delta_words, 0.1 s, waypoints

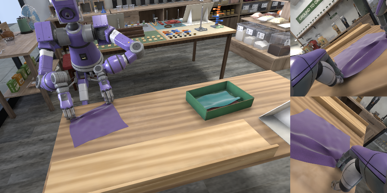R -469 641 794, -2 100 7, 33 8 -94, 38, tips 15 21 124, 21 75 125, 4 72 125, -12 73 121. L -281 639 892, 16 91 -38, -37 41 84, 0, tips 14 -40 125, 20 -50 125, 4 -47 125, -13 -47 122. Base. Camera 658, -4 57 82, 100 7 0

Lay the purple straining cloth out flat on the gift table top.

R left 5 down 5 away 7 tipaway 1 tipleft 1 close 2t500500500i500495500m500500500r500500500 L up 1t503480492i499513495m501505497r500500500 B501500500
